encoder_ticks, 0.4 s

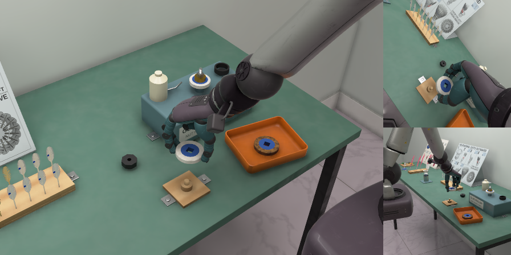R joints 2 25 29 127 38 -8 -50, 432 198 101, 0 0 -100, 85 53 0, 49, tips 15 11 124, 24 75 125, 6 76 125, -10 42 57, -22 42 51. Torso joints 630. Camera -166 581 791, 63 -41 -66, -51 -86 4
2069,2327,2374,3497,2476,1961,1479,49,15,11,124,24,75,125,6,76,125,-10,42,57,-22,42,51,630

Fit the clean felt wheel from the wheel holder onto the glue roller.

1955,2246,2191,3461,2518,2081,1481,34,16,30,122,23,64,124,6,66,123,-10,42,57,-21,41,52,630
